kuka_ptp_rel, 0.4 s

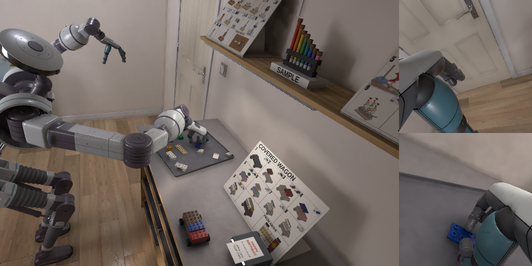R joints 123 42 -92 88 48 -79 83, 926 -252 16, 4 -3 -100, 86 -51 5, 6, tips 24 39 133, 26 76 136, 9 55 82. L joints 132 85 -59 118 82 -94 40, 600 481 329, 0 0 -100, -98 -18 0, 119, tips 21 14 152, 30 -130 154, 6 -130 154. Torso joints 279. Camera 269 -1279 866, 46 71 -53, 87 -47 11

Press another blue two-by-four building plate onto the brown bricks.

R: PTP_REL {A1 0.16, A2 0.04, A3 0.19, A4 0.06, A5 0.15, A6 -0.23, A7 -0.19}
R: GRIP(0.0)
